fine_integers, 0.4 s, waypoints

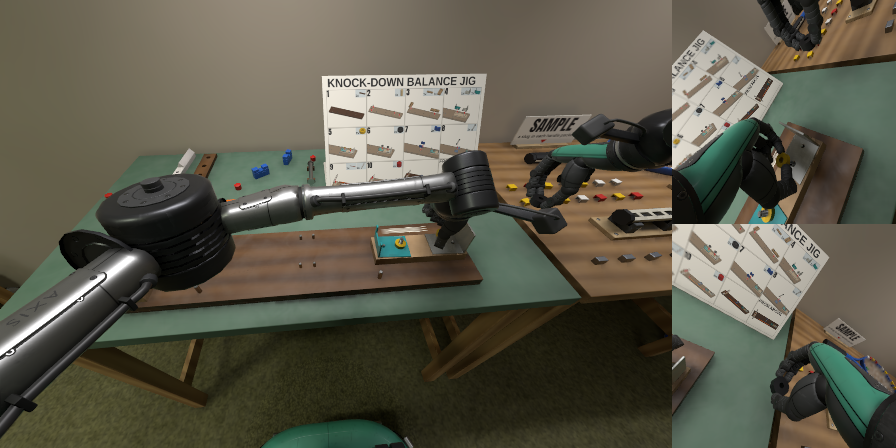R 473 -444 138, 0 1 -100, 99 -17 0, 23, tips 15 27 124, 24 65 125, 6 65 125, -10 43 56, -22 42 51. L 449 -253 67, 3 3 -100, -84 54 -1, 8, tips 18 -30 107, 18 -62 108, 6 -44 64, -10 -42 58, -21 -42 52. Base. Head -5 38. Camera 146 -8 434, 69 -7 -72, -9 -100 1
47334,-44362,13758,-23987,-20188,-14,2268,1507,2736,12420,2389,6496,12519,639,6512,12491,-1011,4345,5588,-2189,4173,5096,44908,-25258,6727,-14840,27261,164,824,1791,-3013,10665,1811,-6232,10802,650,-4442,6428,-1047,-4233,5762,-2145,-4161,5199,0,0,0,-882,6622

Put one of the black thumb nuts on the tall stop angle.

47342,-44353,13762,-23988,-20188,-13,802,1600,3539,12274,2320,6044,12411,640,6168,12388,-1030,4286,5634,-2153,4172,5097,44888,-25221,6540,-14528,26705,358,0,1741,-3211,10467,1905,-5662,10519,651,-4450,6429,-1067,-4259,5759,-2066,-4093,5254,6,20,1,-876,6621
